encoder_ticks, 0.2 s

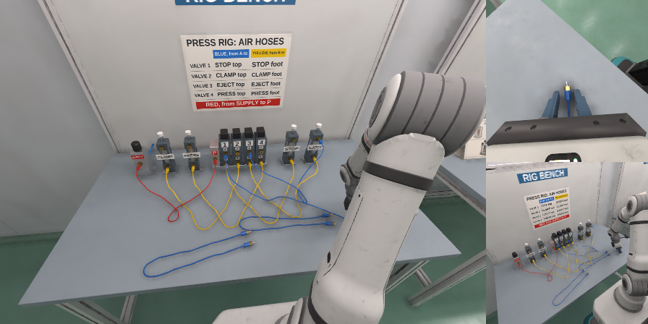R joints 34 24 123 -39 42 128, 354 -313 815, -27 -32 -91, -76 65 0, 28. Torso joints 390. Base. Head -6 40. Camera 8 141 1431, 76 -8 -64, -10 -99 0
2436,2323,3451,1608,2528,3502,28,390,0,0,2048,1981,2502

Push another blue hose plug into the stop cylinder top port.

2436,2324,3451,1609,2528,3502,0,390,0,0,2048,1982,2503
